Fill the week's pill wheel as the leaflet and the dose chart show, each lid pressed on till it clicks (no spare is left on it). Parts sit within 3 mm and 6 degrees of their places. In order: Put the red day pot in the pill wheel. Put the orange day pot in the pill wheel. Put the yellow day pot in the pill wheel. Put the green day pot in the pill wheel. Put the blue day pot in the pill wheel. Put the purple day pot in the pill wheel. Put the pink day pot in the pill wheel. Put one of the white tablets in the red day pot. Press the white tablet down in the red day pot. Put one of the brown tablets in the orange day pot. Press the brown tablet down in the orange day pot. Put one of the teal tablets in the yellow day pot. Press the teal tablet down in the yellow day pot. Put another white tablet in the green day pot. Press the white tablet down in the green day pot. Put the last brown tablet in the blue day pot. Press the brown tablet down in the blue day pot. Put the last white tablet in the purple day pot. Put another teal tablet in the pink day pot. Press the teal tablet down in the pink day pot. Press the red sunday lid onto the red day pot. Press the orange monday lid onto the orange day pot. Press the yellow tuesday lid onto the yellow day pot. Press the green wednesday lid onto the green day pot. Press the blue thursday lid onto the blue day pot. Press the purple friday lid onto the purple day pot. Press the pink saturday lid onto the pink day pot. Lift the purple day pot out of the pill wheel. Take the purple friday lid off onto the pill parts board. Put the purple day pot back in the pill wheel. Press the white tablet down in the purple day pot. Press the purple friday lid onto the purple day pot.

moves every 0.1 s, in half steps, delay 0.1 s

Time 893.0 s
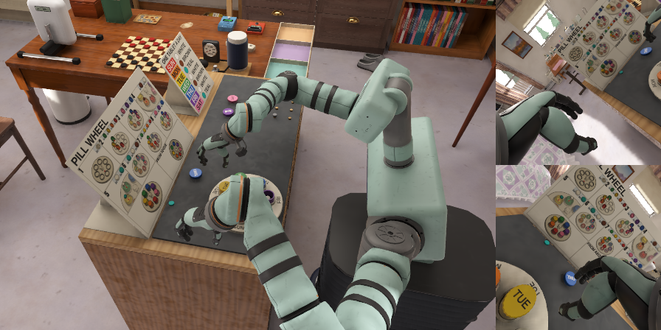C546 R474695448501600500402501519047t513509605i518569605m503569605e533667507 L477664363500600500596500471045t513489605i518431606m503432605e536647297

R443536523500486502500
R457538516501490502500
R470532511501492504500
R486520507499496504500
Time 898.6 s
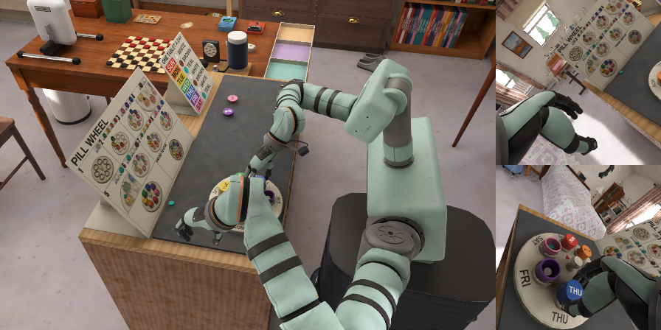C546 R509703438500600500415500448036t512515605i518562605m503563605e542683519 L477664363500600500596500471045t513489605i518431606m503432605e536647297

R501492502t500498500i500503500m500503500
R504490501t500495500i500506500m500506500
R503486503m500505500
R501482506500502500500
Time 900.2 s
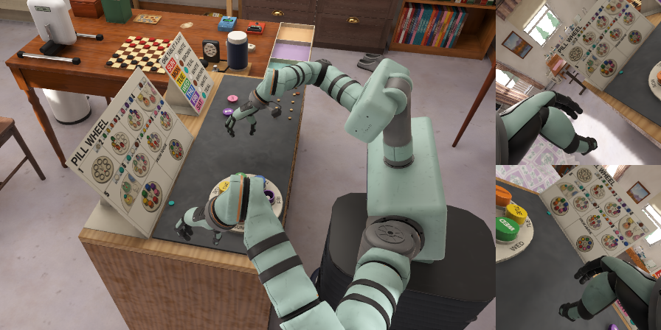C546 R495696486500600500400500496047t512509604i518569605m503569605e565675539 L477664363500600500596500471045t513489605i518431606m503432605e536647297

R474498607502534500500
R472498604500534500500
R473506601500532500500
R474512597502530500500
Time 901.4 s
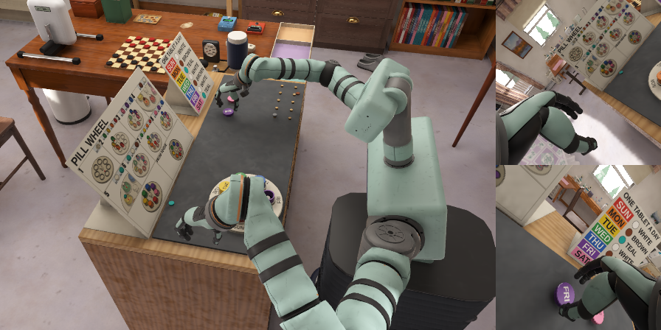C546 R483705530500600500409500542048t512509604i518569605m503569605e574678542 L477664363500600500596500471045t513489605i518431606m503432605e536647297

hold
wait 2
R503496497
hold
hold
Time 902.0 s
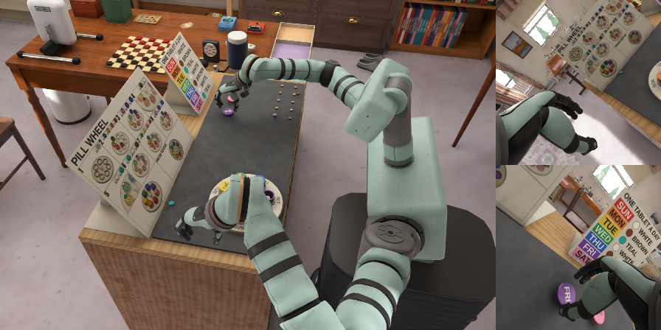C546 R483705530500600500409500542048t512509604i518569605m503569605e573679542 L477664363500600500596500471045t513489605i518431606m503432605e536647297

hold
R500510498
R500524498t500504500i500497500m501497500
R502524500t500506500i500495500m501495500
R502514500i500495500
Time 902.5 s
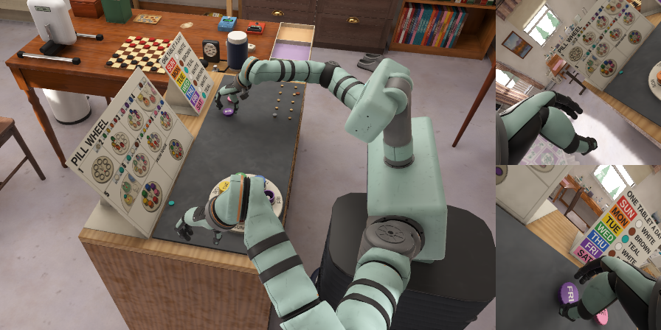C546 R482708529500600500409500542047t512510604i518568605m503569605e574680542 L477664363500600500596500471045t513489605i518431606m503432605e536647297

R502506499t500505500i500495500m500495500
Rt501500500i500499500m499500500
Rt501515497i500490498m500495499
R502496500t503530491i499481495m500491497
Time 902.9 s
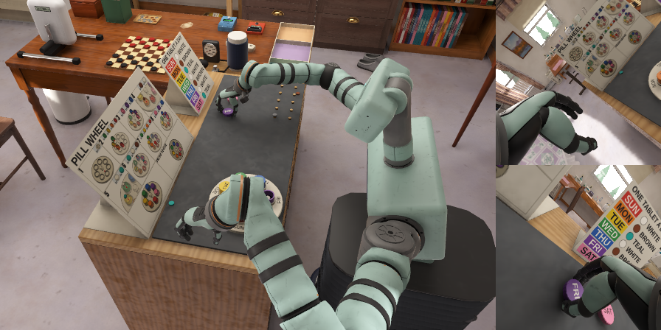C546 R482711529500600500409500542037t512514605i518563605m504564605e574681542 L477664363500600500596500471045t513489605i518431606m503432605e536647297

R502494500t502525493i499484496m500492498
R503476497t502520495i499486497m500492498
R504456493i499486497
R509444480500498500500t501518495
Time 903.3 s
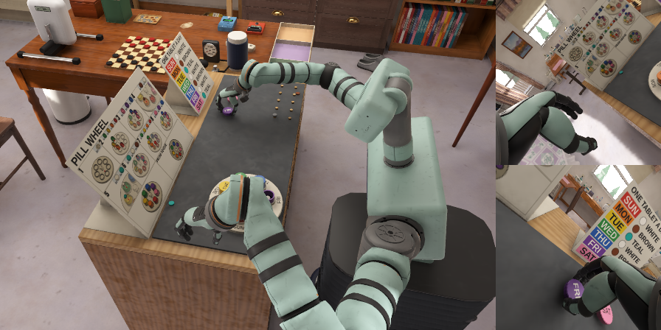C546 R483709529500600500409500542032t513518604i518562605m503563605e574680542 L477664363500600500596500471045t513489605i518431606m503432605e536647297

R513440464500496500500t501516496i500489498m501494499
R517444447500496500500t501513497i500491498m501495499
R523452432500494500500t500512498i500492499
R527464414500492500500t500511498i499493499m500496499
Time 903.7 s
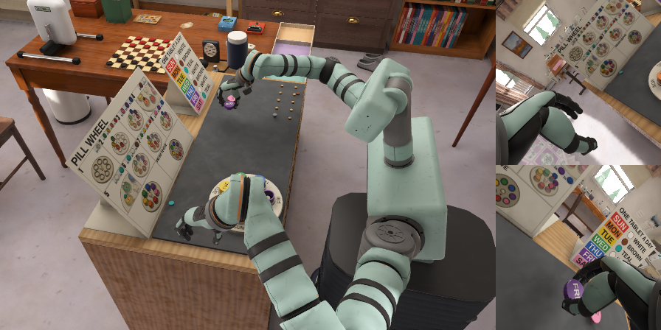C546 R485697522500600500408500540033t513517604i518562605m503563605e572674542 L477664363500600500596500471045t513489605i518431606m503432605e536647297

R530476402500490500500
R534486397500490500500t501511498
R534492395498490500500t501510498
R533496393499488498500
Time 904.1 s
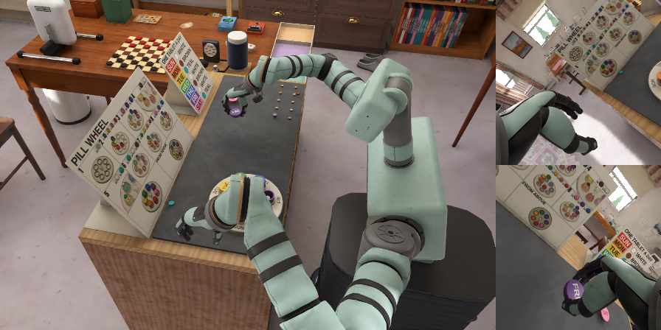C546 R491692502499600501406499534033t512517604i518562605m503563605e568670540 L477664363500600500596500471045t513489605i518431606m503432605e536647297

R533498393499488498500
R535498393498490500500t501511498
R535496393498490500500t501512498i500492498
R534496395498488500500t501513497e438486452
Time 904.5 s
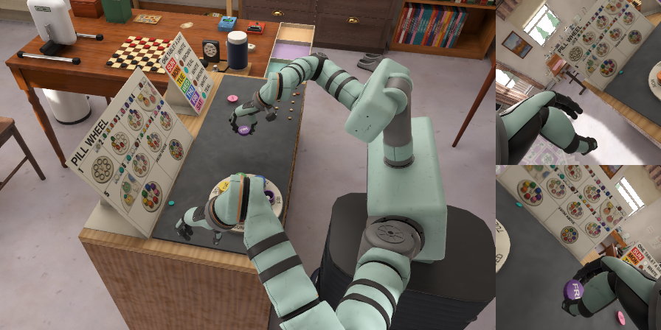C546 R498692478500600500403500526033t512516604i518562605m503563605e558667535 L477664363500600500596500471045t513489605i518431606m503432605e536647297

R534496395500488500500e435484445
R534498395500490500500i499492498m501495499e437476439
R534498395498490500500t501515497i499490498e441472432
R535502399498490500500t501516497m501494499e444476425
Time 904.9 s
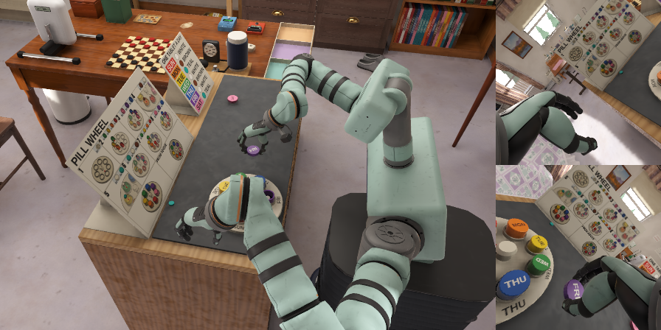C546 R506692455499600501402499518033t512517604i518562605m503563605e544661522 L477664363500600500596500471045t513489605i518431606m503432605e536647297

R534508403498490500500t501517497i499489498e449484424
R529514416498490500500e458494428
R523520432498492500500t501515497i499490498e467504440
R518522451t501513497i499491498m500495498e476512455
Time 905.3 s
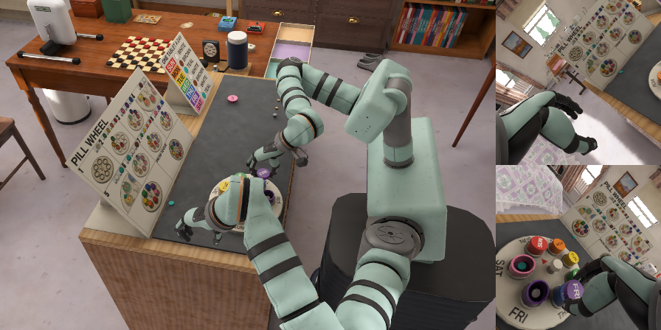C546 R512695434500600501401500511033t512517604i518561605m504563605e534655506 L477664363500600500596500471045t513489605i518431606m503432605e536647297

R514518466498496500500t501511498i499493499m500496499
R508512483t501509498i500494499m500497499
R503506495
hold
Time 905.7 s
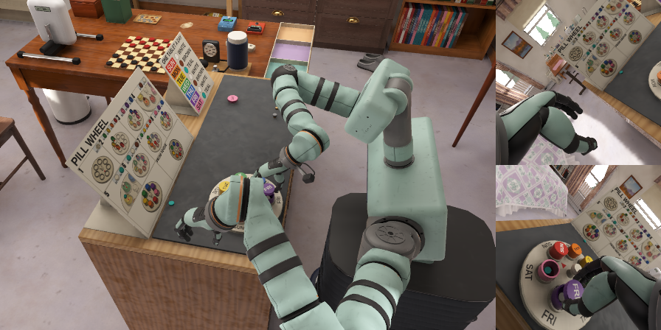C546 R515699426500600500400500508033t512517604i518562605m503563605e530657498 L477664363500600500596500471045t513489605i518431606m503432605e536647297

Rt501511498i499493499m500496499
R504496501t501513498i499492499m500495499
Rt501514497i499491498
Rt501515497i499490498m501494499
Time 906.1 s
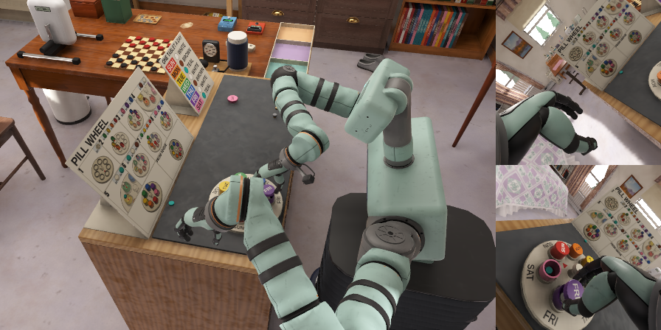C546 R515700426500600500400500508033t512517604i518562605m503563605e530657497 L477664363500600500596500471045t513489605i518431606m503432605e536647297

Rt501513498i499491498
hold
R503498503t501511498i500493499m500495499
Rt501510498i500494499m500496499
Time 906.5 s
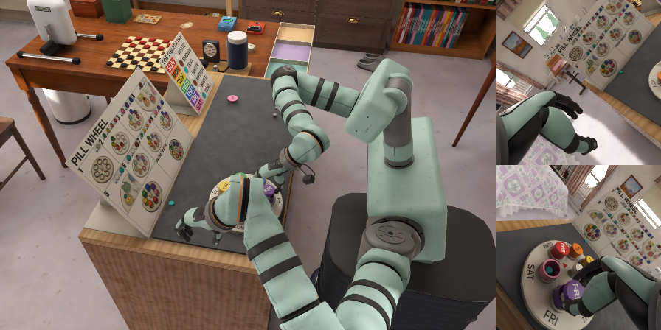C546 R515700426500600500400500508033t512516605i518561605m504562605e530657498 L477664363500600500596500471045t513489605i518431606m503432605e536647297

Rt501509499i500495499m500497499
R501496502t501508499
Rt501507499
R502502500t501508499
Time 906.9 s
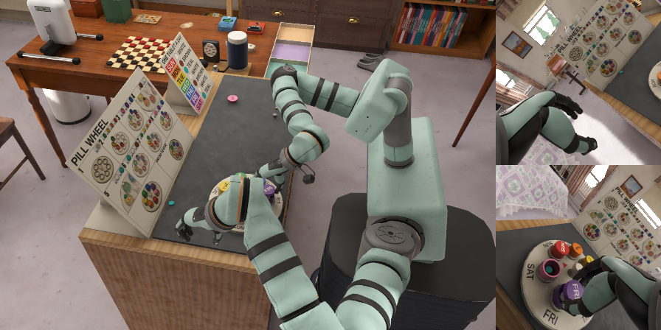C546 R515700426500600500400500508034t513516605i518561605m503562605e530657498 L477664363500600500596500471045t513489605i518431606m503432605e536647297

R502510499t500510498
R504514499i499494499
R504512501t500511498
R501508502m500496499
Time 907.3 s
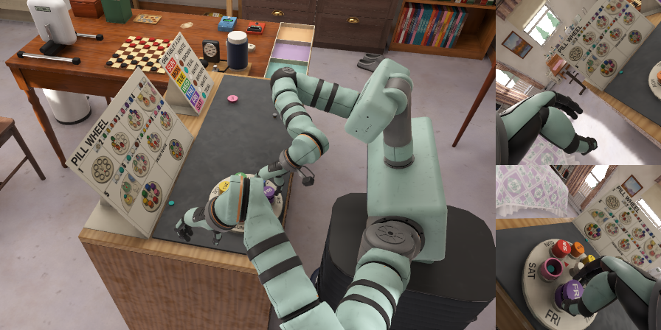C546 R515702426500600500400500508034t513516605i518561605m503563605e529659497 L477664363500600500596500471045t513489605i518431606m503432605e536647297

R501506502t501512498i499493499
R504504501
hold
R501502502
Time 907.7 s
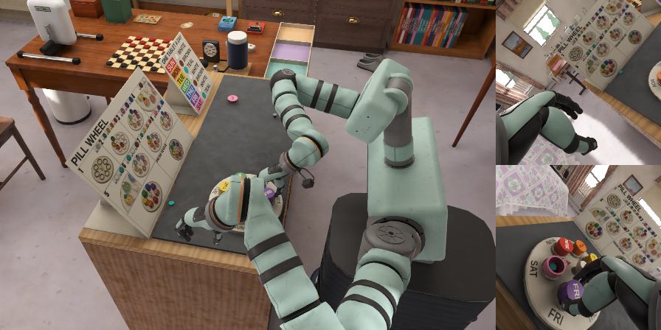C546 R515704425500600500400500508033t513516604i518561605m503562605e529660497 L477664363500600500596500471045t513489605i518431606m503432605e536647297

Rt500510498
hold
R501500502t500505499i500497499m500498499
R501498502t500501500i500501500m500500501
R501496502t500499500m500501500
R501494502t500499500i500502500m500502500
R501492502t500498500i500502500m500503500
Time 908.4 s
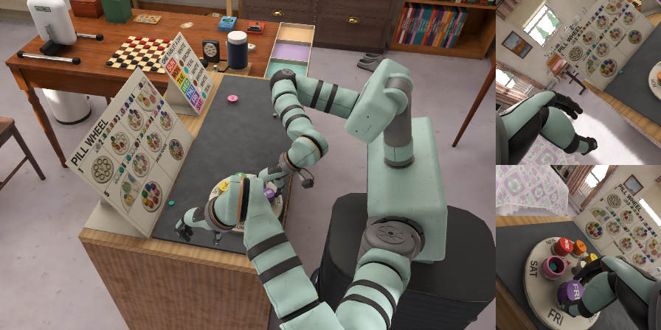C546 R515704426500600500400500508036t513514604i518562605m503563605e529660498 L477664363500600500596500471045t513489605i518431606m503432605e536647297

R502490500t500498500i500503500m500503500
R502488500t500495500i500506500m500505500
R503484505t500496500
R501482513
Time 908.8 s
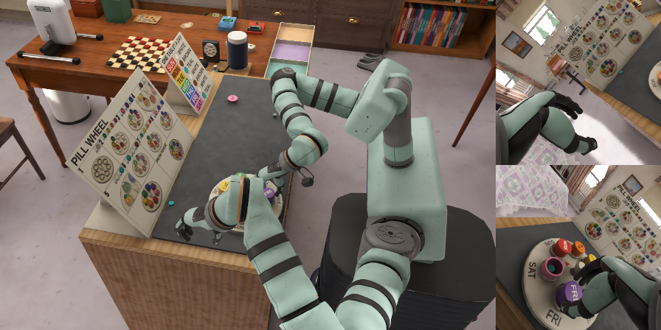C546 R515702426500600500400500508042t513512604i518566605m503566605e529659498 L477664363500600500596500471045t513489605i518431606m503432605e536647297

R498480524500502500500t500499500e509504523
R494480542500504500500m501500500e517504539
R490482559500506500500e526508554
R486484575502508500500e533516566
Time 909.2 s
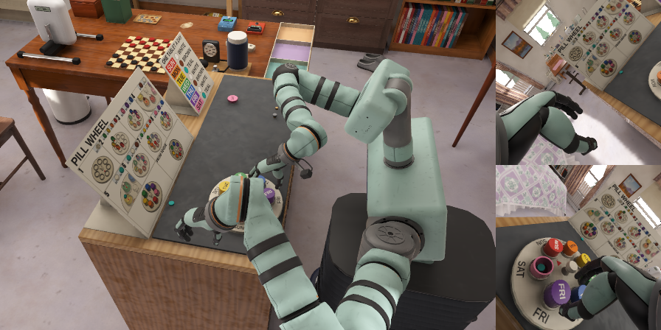C546 R513698431500600500400500510047t512509604i518569605m503569605e532657503 L477664363500600500596500471045t513489605i518431606m503432605e536647297

R482488588502510500500e543526576
R480492598500510500500
R479496602500510500500
R479498604502510500500
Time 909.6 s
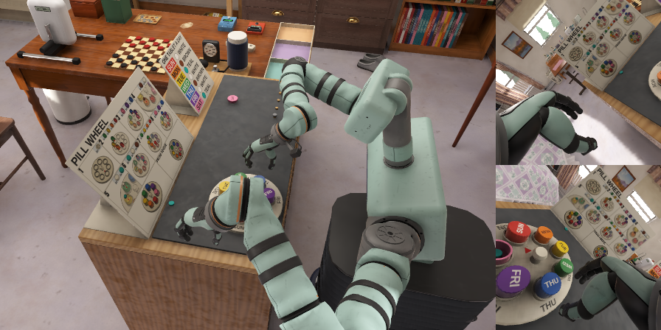C546 R508696452500600499401500517048t512509604i518569605m504569605e545663524 L477664363500600500596500471045t513489605i518431606m503432605e536647297

R479498604502510500500
R479498604500510500500e567530554
R479498604500510500500e565528545
R481498604502510500500e561520536
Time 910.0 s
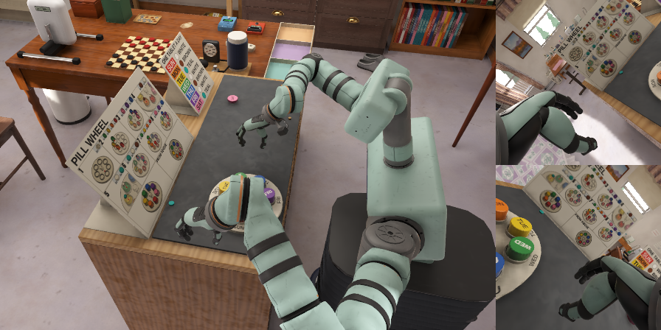C546 R504696472500600499403501523048t512509604i518569605m504569605e557667534 L477664363500600500596500471045t513489605i518431606m503432605e536647297

R481498604502512500500
R479498602502512500500
R479498602502510500500
R479498602500510500500
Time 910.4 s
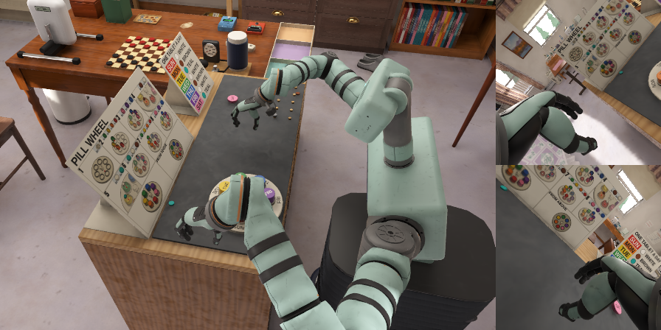C546 R499696495501600500405501531048t512509604i518569605m504569605e570670541 L477664363500600500596500471045t513489605i518431606m503432605e536647297

R479498602500510502500
R479498602501510502500
R481498602502512500500
R480502600502512500500
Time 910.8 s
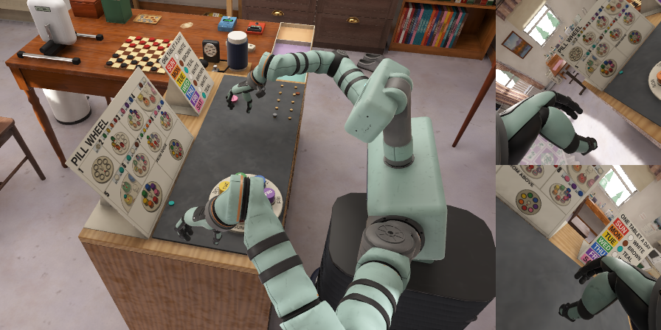C546 R493696518500600499407501538048t512509604i518569605m504569605e579670544 L477664363500600500596500471045t513489605i518431606m503432605e536647297

R480508598501510502500
R482516588501508502500
R486524575502508500500
R488526557502506500500
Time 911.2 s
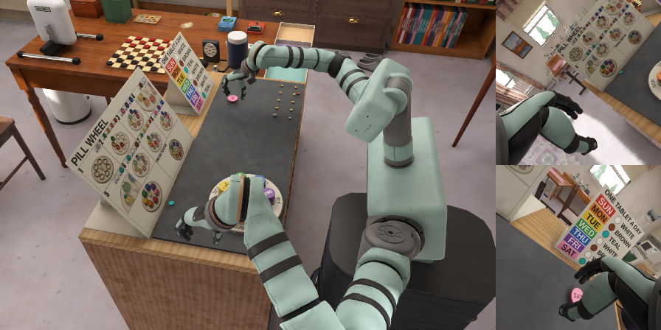C546 R488699540500600500411500545048t512509604i518569605m504569605e581671545 L477664363500600500596500471045t513489605i518431606m503432605e536647297

R490526539500504500500
R495520521
R500512510502502500500
hold
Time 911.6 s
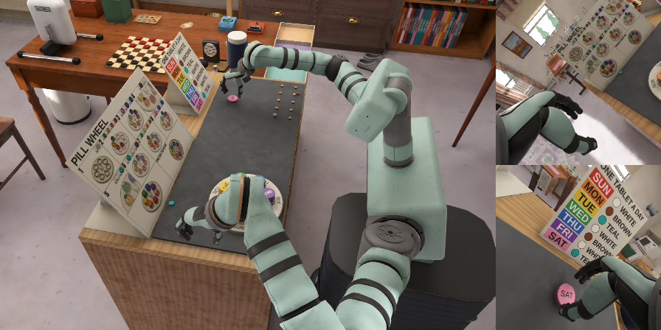C546 R486705550501600499412501547048t512509604i518569605m504569605e580675545 L477664363500600500596500471045t513489605i518431606m503432605e536647297

hold
hold
R500498498
hold
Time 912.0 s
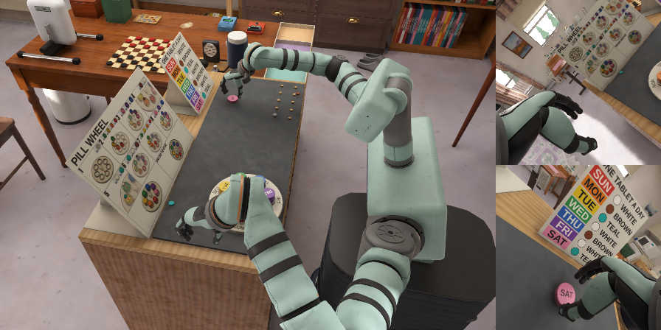C546 R486705550500600500412500548048t512509604i518569605m504569605e580675545 L477664363500600500596500471045t513489605i518431606m503432605e536647297

R502504499
R503518497
R501522496t500505500i500495500m500495500
R500518498
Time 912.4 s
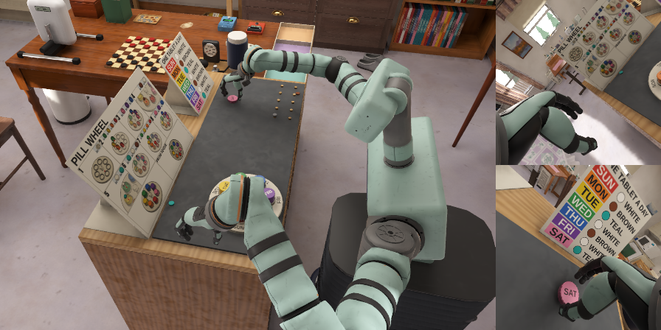C546 R486708550500600500412500548047t512509604i518569605m504569605e580676545 L477664363500600500596500471045t513489605i518431606m503432605e536647297

R502512499t500505500i500495500m500495500
Rt500504500i500495500m500496500
Rt500504500
Rt501514497i500491498m500495499
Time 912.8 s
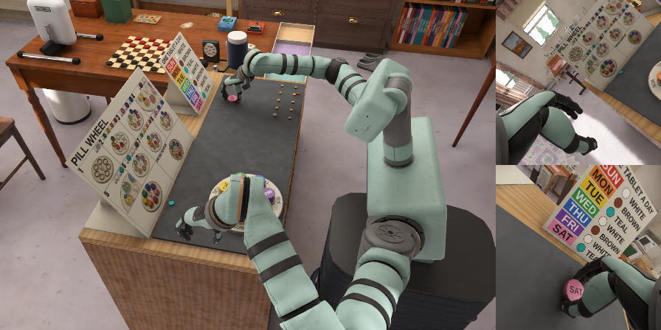C546 R486711550501600500412500548037t513514605i518563605m504563605e580677545 L477664363500600500596500471045t513489605i518431606m503432605e536647297

Rt503529491i500482495m500491497
Rt504537486i499477493m500488496
Rt503531489i499480494m500489496
R500496498t502528491i499481495m500488497
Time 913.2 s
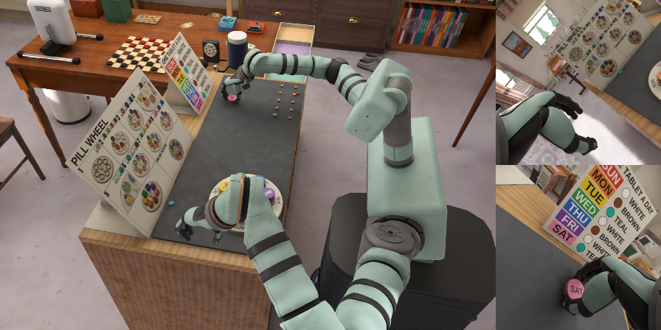C546 R486711550500600500412500548032t513518604i518561605m503562605e580677545 L477664363500600500596500471045t513489605i518431606m503432605e536647297

Rt501522494i500485496m500491498
R502496499t501516497i500489498m500493499
Rt500512498i499492499m501495499
R502496499t500508499i499494499m501496499
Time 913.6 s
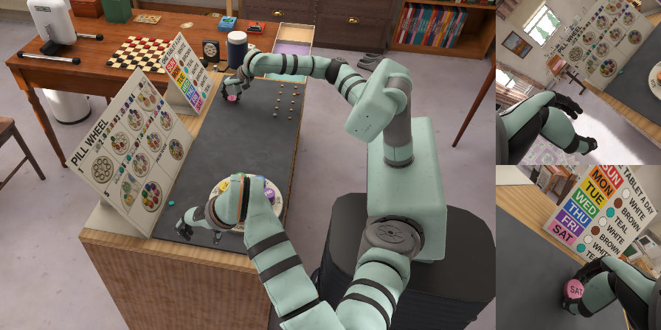C546 R486711550500600500412500548033t513517604i518561605m503562605e580677545 L477664363500600500596500471045t513489605i518431606m503432605e536647297

Rt500506499i499496499m500497499
Rt500503500i500499500m500499500
Rt500501500i501501500m499501500
Rt501500500i501501500m500502500
Rt500499500i500502500m500502500
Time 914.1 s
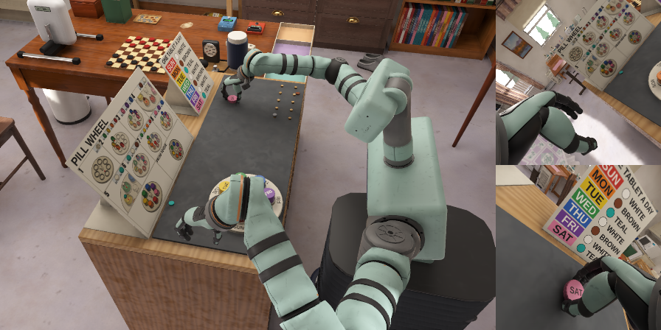C546 R486711550500600500412500548036t512514605i518562605m503564606e580677545 L477664363500600500596500471045t513489605i518431606m503432605e536647297

Rt500498500i500502500m500503500
Rt500494500i500505500m500505500
Rt500496500m500503500
Rt500498500i500503500m500501500
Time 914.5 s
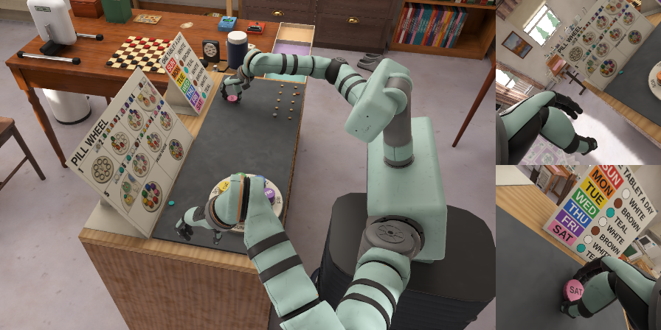C546 R486711550500600500412500548043t512511605i518566605m503567606e580677545 L477664363500600500596500471045t513489605i518431606m503432605e536647297

hold
Rt500501500
R502496500
R503496503t500504500i499497500m500497500
Rt500505500i499495500m500494500
R502496500t500505500i500495500
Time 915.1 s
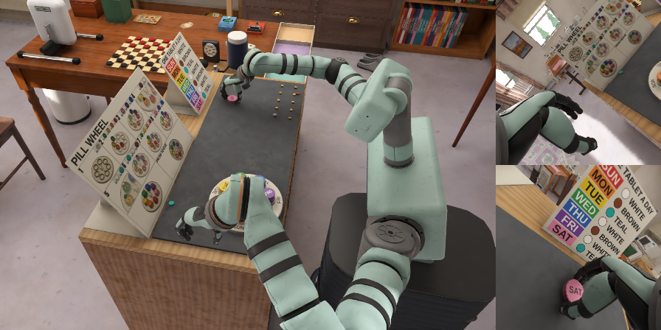C546 R486711550501600500412500548042t513512605i518566605m503566606e580677545 L477664363500600500596500471045t513489605i518431606m503432605e536647297

Rt500501500i500499500m500499500
Rt501511498i500493499m500497499
Rt502524494i499485497m501493498
Rt503532489i499479494m501489496
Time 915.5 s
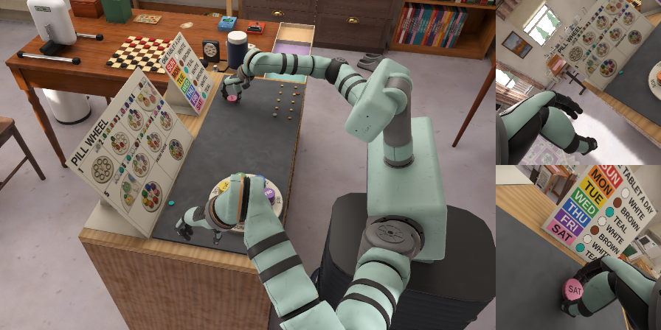C546 R486711550500600500412500548036t513515605i518563605m503563606e580677545 L477664363500600500596500471045t513489605i518431606m503432605e536647297

Rt502526492i499482495m501490497
Rt502523494i500484496
Rt501519495i500486497m500492498
Rt501514497i500489498m500494499
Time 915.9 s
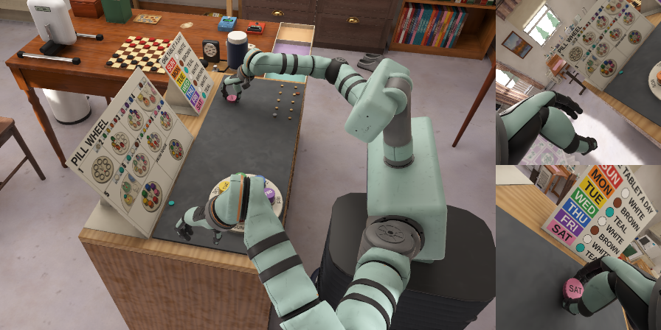C546 R486711550500600500412500548032t513517604i518562605m504562605e580677545 L477664363500600500596500471045t513489605i518431606m503432605e536647297

R502494499t500509498i499493499m500496499
R503478497t500507499i499495499m500497500
R504462493500498502500t500505499i499496499
R505452479500494500500
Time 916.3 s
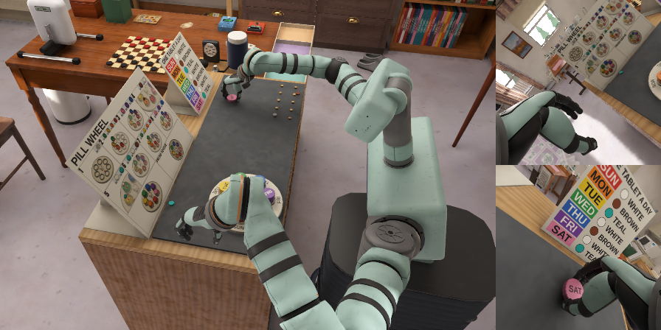C546 R486709550500600500412500548034t513516604i518562605m503562605e580676545 L477664363500600500596500471045t513489605i518431606m503432605e536647297

R507446463500490500500t501506499
R511448445500484500500t501510499i500494499
R515456430500478500500t501514498i500492499m500495499
R518468412500474500500t501515497i500491498m500495498
